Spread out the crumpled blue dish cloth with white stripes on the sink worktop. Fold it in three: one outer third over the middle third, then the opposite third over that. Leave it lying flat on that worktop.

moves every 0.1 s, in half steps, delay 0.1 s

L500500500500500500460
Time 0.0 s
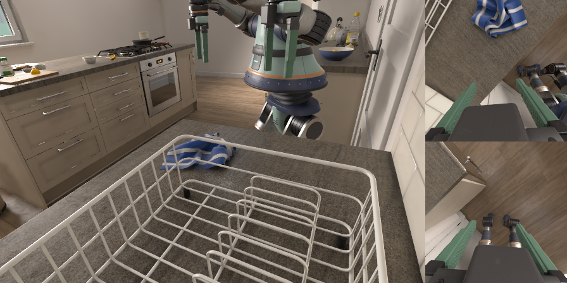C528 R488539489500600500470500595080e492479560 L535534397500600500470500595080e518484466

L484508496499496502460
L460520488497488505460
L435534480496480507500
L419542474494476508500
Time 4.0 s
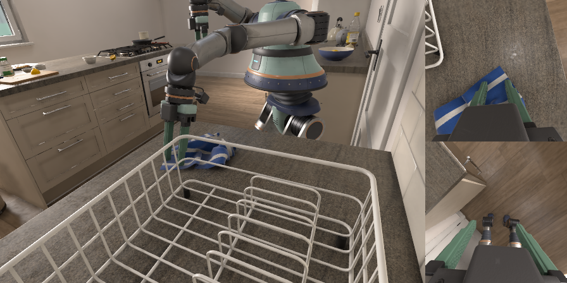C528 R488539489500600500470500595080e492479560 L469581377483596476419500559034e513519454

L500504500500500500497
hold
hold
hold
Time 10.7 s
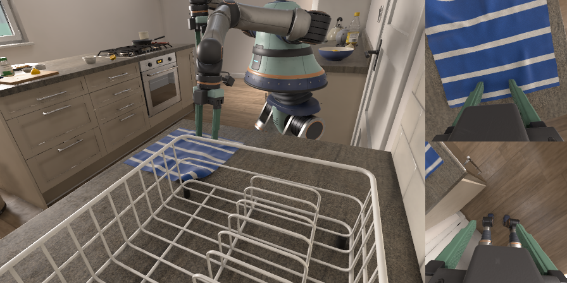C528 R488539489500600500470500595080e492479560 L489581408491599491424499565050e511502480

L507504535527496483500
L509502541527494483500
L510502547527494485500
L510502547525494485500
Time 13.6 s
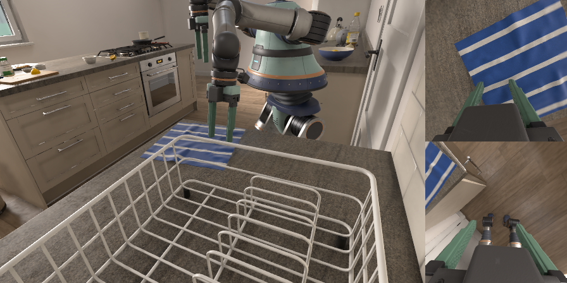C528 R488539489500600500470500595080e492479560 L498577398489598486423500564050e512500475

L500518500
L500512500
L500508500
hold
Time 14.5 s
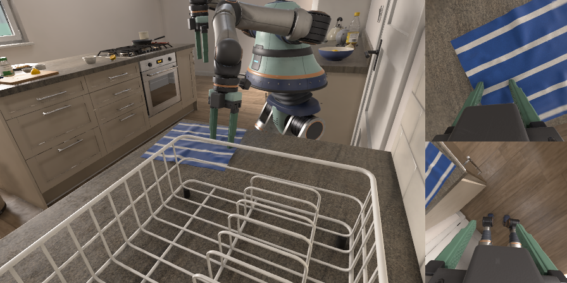C528 R488539489500600500470500595080e492479560 L499581398488598486424500565050e511501473

L564504459501504498500
L567504456499504498500
L571504455500506500500
L571502455
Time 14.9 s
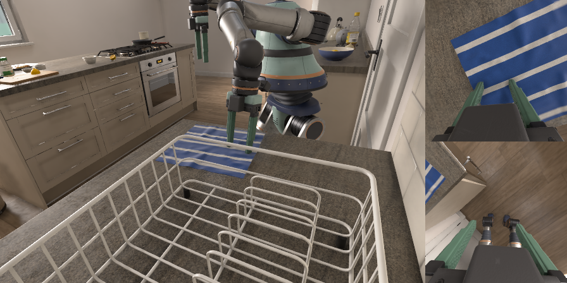C528 R488539489500600500470500595080e492479560 L511581390488598487426500567050e513500464

L568502453500504500500
L568504453500506500500
L568504453500506500500
L570502453499504498500
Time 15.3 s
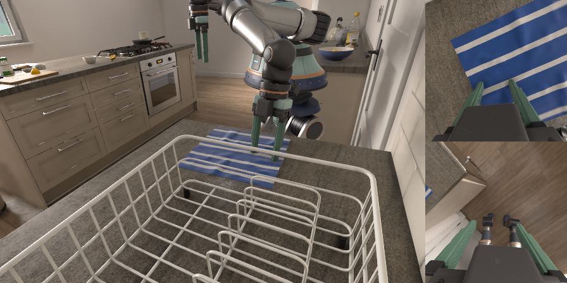C528 R488539489500600500470500595080e492479560 L527581378487598488429500570050e517499451

L569502455499504498500
L569504455500506500500
L567504456
L563502457500504500500
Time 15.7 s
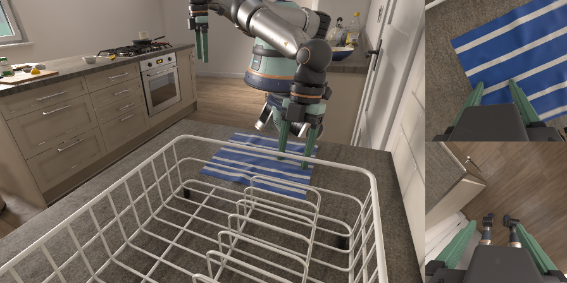C528 R488539489500600500470500595080e492479560 L542581369487598488431500573050e523500438

L554504463500504500500
L542504472
L528504482500502500500
L512504491
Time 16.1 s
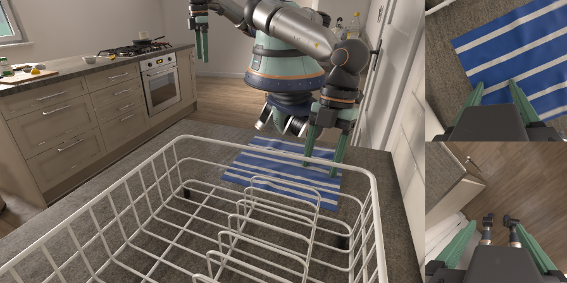C528 R488539489500600500470500595080e492479560 L553581361487598488433500574050e530501429

hold
hold
L497478495500500500490
L492454484500500500490
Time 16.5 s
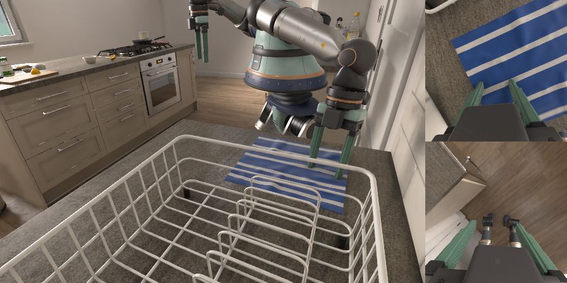C528 R488539489500600500470500595080e492479560 L555581360487598488434500575050e531501427

L474450455500498500472
L462466431500496500500
L457490420500496500500
L460510424500496500500
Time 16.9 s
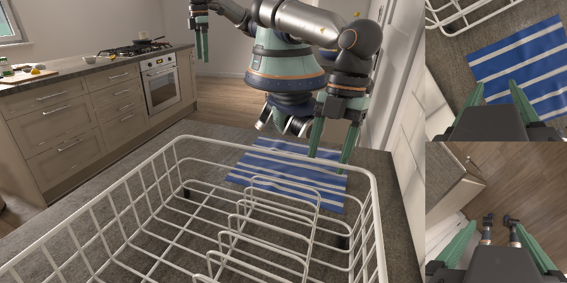C528 R488539489500600500470500595080e492479560 L550572351487598488433500574047e535501424

L468526442
L480534464
L492522484
hold
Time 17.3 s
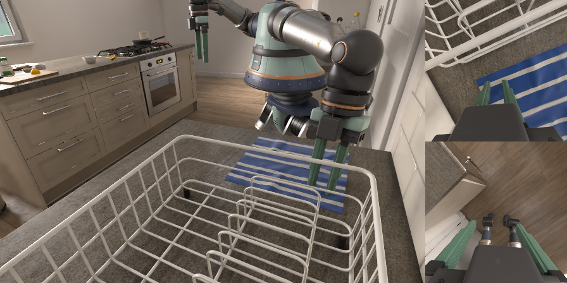C528 R488539489500600500470500595080e492479560 L543577339488599489432500573022e543509416

L498500501
hold
hold
hold
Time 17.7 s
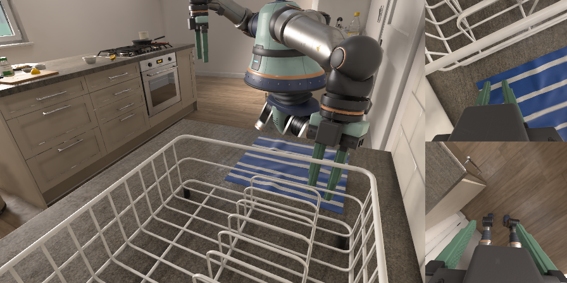C528 R488539489500600500470500595080e492479560 L543578338488599488432500573022e544509416

L509502487
L517506477
L520508474
L515504478
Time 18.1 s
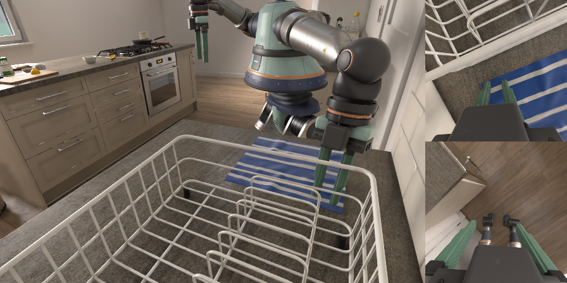C528 R488539489500600500470500595080e492479560 L545579335488599489432500573022e547511413

L509502487
hold
L500500500
hold
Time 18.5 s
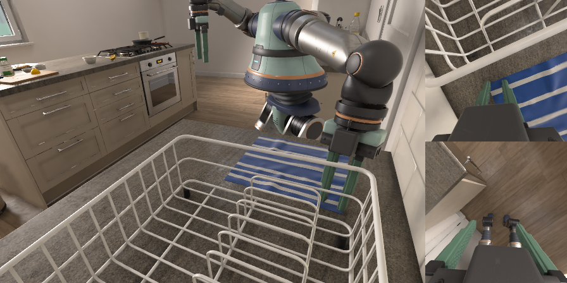C528 R488539489500600500470500595080e492479560 L547579333488599489432500573022e552513411

L500500500
L500508500
L501516502
L501516502
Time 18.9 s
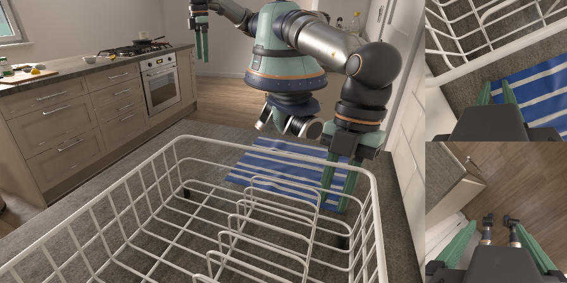C528 R488539489500600500470500595080e492479560 L547580333488599488432500573022e552513411

L500510500
L500506500
hold
hold
L498506501500500500490
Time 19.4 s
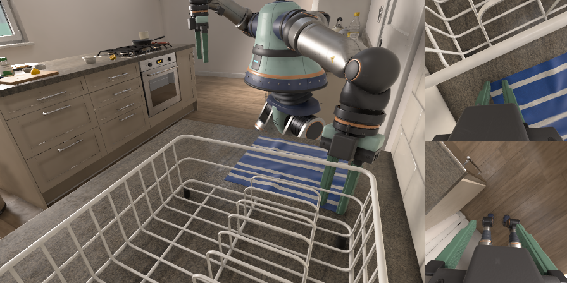C528 R488539489500600500470500595080e492479560 L547581333488599488432500573022e552514411

L499506502500500500490
L497506503500500500490
L497508503500500500494
L498508501501500502495
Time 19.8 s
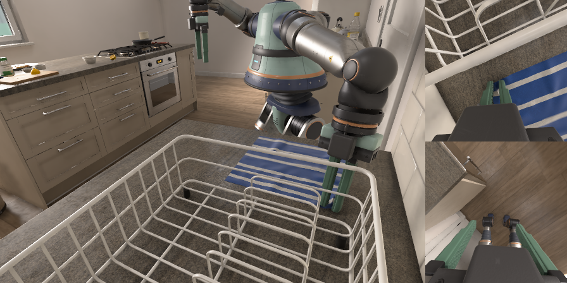C528 R488539489500600500470500595080e492479560 L546581334488598488432501573006e550513411

hold
L500508500502500499500
hold
hold
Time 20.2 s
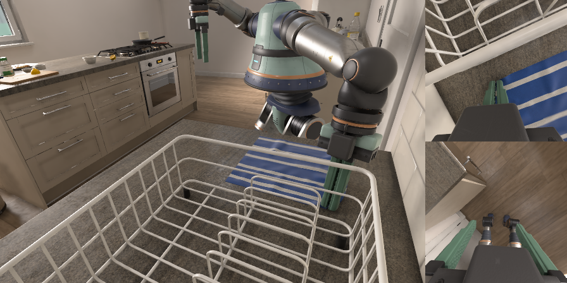C528 R488539489500600500470500595080e492479560 L546581334487598488432500573002e550513412

L497490503
L491472506
L480456518500502500500
L470452528500504500500
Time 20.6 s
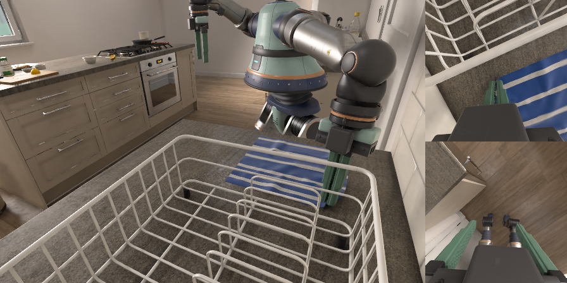C528 R488539489500600500470500595080e492479560 L545579334487599488432500573002e549512412

L460474535500506500500
L456502538500506500500
L468524527500504500500
L483532515502502499500
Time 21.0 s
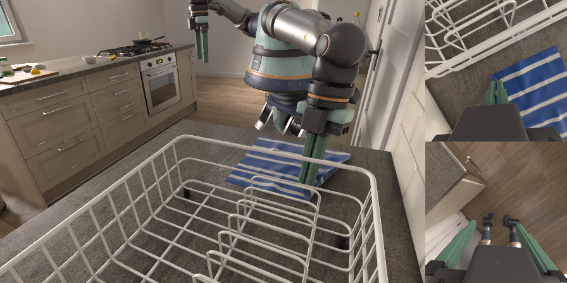C528 R488539489500600500470500595080e492479560 L536574342487598488435500576002e539506419

L495522505502502499500
L499508502
hold
L500500500
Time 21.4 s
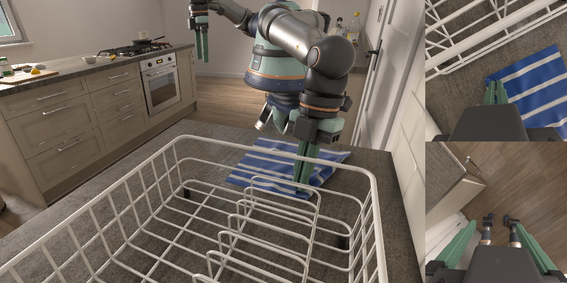C528 R488539489500600500470500595080e492479560 L535578343487599489435500576002e537508420

hold
hold
L500500500500500500520
hold
hold
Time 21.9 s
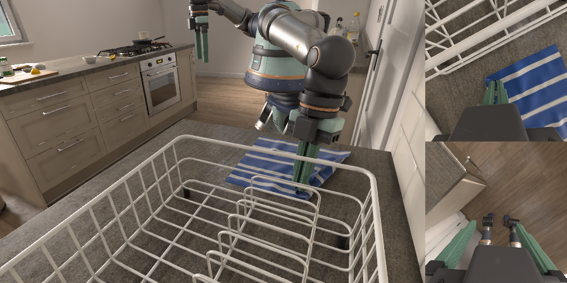C528 R488539489500600500470500595080e492479560 L535578343487599489435500576008e538508420

hold
L502496501500498500500
L513482511500492500500
L529468525500486500500
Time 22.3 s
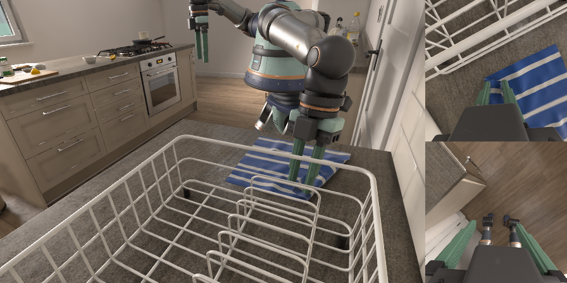C528 R488539489500600500470500595080e492479560 L535577343487599489435500576022e537508420

L551472545500478500500
L571484558500470500500
L579496564501468498500
L582500568501468498500
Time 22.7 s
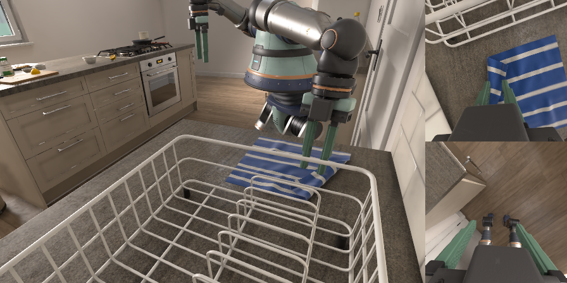C528 R488539489500600500470500595080e492479560 L543572350488598487426500567022e532501427

L580502568502468499500
L582502568502468499500
L579508564502468499500
L571516560501470498500
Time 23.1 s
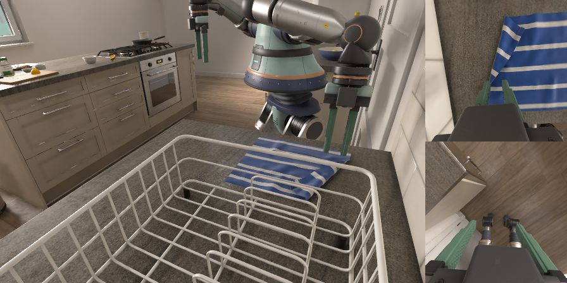C528 R488539489500600500470500595080e492479560 L563572366492598484410500544022e528497433

L553526544501476498500
L532532527500484500500
L516524512
L505510505
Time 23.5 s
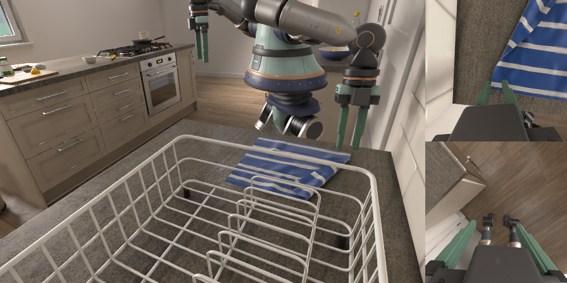C528 R488539489500600500470500595080e492479560 L575577376495598483404500527022e528497433

hold
hold
L499502498
L495512495
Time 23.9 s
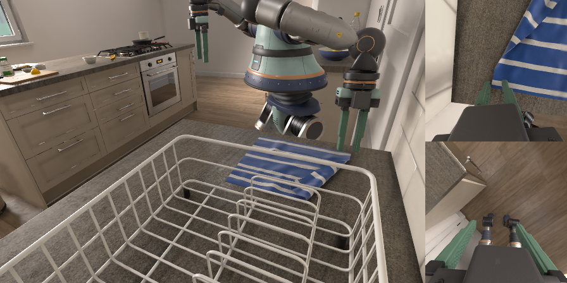C528 R488539489500600500470500595080e492479560 L576578376495598483404500527022e528498432

L490522492
L492518494
L498510499
hold
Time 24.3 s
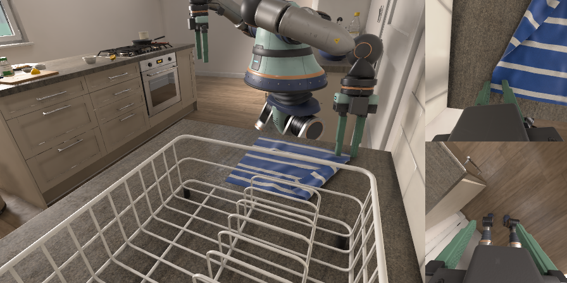C528 R488539489500600500470500595080e492479560 L574581375495598483404500527022e528499432

L500506500502500499500
hold
hold
L498506501500500500490
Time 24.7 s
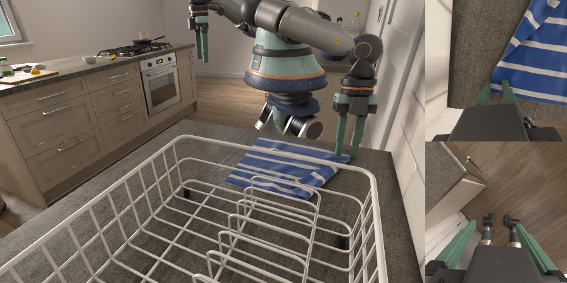C528 R488539489500600500470500595080e492479560 L574581375495598483404500527022e528500432

L496506501500500500490
L496508501500500500490
L496508501500500500493
L496508501502500499494
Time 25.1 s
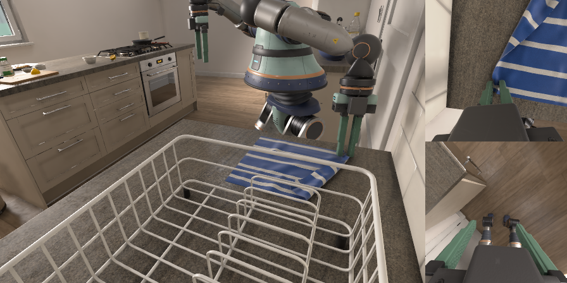C528 R488539489500600500470500595080e492479560 L574581375495598483404500527008e528500432

hold
hold
hold
hold
L493492504501504502500
